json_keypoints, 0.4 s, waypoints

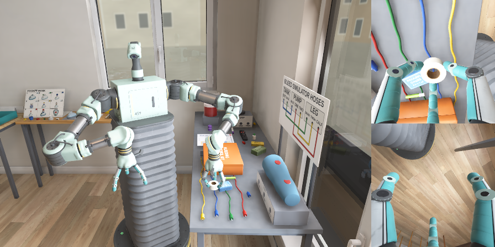R 343 -189 158, 0 0 -100, 99 -16 0, 142, tips 0 -82 147, 71 41 146, -71 41 147. L 459 222 67, 0 0 -100, -17 -99 0, 46, tips 0 32 147, 27 -15 147, -26 -15 147. Base. Camera 1378 -407 828, -83 43 -35, 47 88 -3
{"right": {"points": [343.5, -189.1, 278.3, 263.1, -176.2, 158.5, 423.0, -202.5, 158.0], "thumb": [0.0, -81.9, 146.6], "index": [70.9, 41.2, 146.2], "middle": [-70.7, 40.7, 147.0]}, "left": {"points": [458.7, 221.7, 186.6, 452.9, 189.7, 66.5, 464.1, 254.3, 66.6], "thumb": [0.0, 31.7, 146.6], "index": [26.5, -15.1, 146.7], "middle": [-26.2, -14.9, 146.5]}, "base": [0.0, 0.0, 0.000]}

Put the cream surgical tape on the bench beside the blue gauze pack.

{"right": {"points": [343.5, -189.3, 278.3, 263.0, -176.6, 158.6, 423.0, -202.9, 158.0], "thumb": [0.0, -81.8, 146.7], "index": [70.7, 40.7, 146.8], "middle": [-71.2, 40.2, 147.4]}, "left": {"points": [461.8, 186.7, 146.2, 457.6, 162.0, 26.1, 465.8, 212.2, 26.2], "thumb": [0.0, 24.0, 144.5], "index": [16.5, -8.8, 143.3], "middle": [-17.6, -10.4, 143.4]}, "base": [-0.1, 0.0, 0.000]}
